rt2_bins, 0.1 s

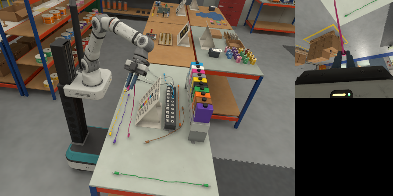R 451 -483 497, -24 -60 -77, 93 -37 0, 13. Base. Camera 599 -1275 1066, -5 78 -62, 99 12 7

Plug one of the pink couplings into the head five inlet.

0 128 128 136 130 128 132 254 128 128 128
